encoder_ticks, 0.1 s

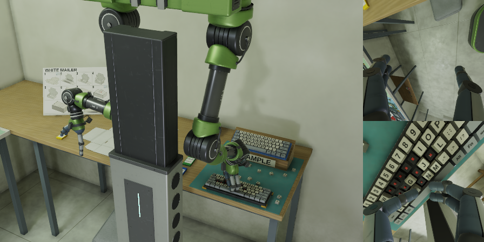R joints 6 -30 96 36 -49 109, 253 -201 830, -7 -7 -99, -70 -70 10, 19, tips 0 -18 128, 12 18 131, -12 18 130. L joints 91 -14 112 -13 -115 -18, 46 524 976, -4 36 -93, -27 -90 -33, 126, tips 0 75 145, 12 -74 147, -12 -74 147. Torso joints 834. Base. Camera -1126 -686 1933, 78 42 -47, 47 -88 0
2116,1703,3143,2455,1493,3288,19,0,-18,128,12,18,131,-12,18,130,3088,1883,3319,1896,744,1843,126,0,75,145,12,-74,147,-12,-74,147,834,0,0,2048

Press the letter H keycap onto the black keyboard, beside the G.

2119,1708,3141,2453,1487,3286,22,0,-22,130,12,20,131,-12,20,131,3088,1883,3319,1896,744,1843,126,0,75,145,12,-74,147,-12,-74,147,833,0,0,2048
